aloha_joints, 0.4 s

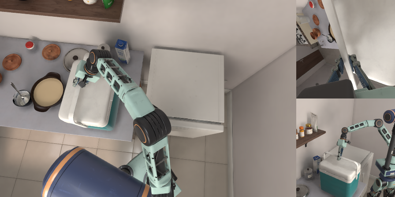R joints -56 36 32 78 21 58 24, 9 634 333, -54 30 -78, 55 -57 -61, 15. Torso joints 430. Camera 100 167 1157, 17 22 -96, 78 -62 0
[-0.982, 0.620, 0.558, 1.355, 0.368, 1.020, 0.421, 0.11, 0.430]

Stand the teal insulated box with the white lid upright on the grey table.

[-0.983, 0.617, 0.553, 1.362, 0.363, 1.026, 0.426, 0.00, 0.431]
